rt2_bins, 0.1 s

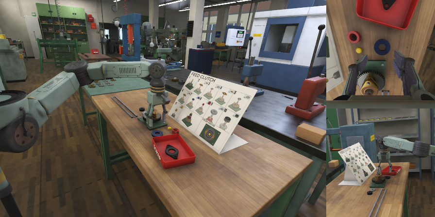R 743 61 933, 0 0 -100, -100 -6 0, 68. Base. Camera 406 -575 1304, 46 80 -39, 87 -49 4

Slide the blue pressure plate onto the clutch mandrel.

0 127 125 123 128 128 128 110 128 128 128
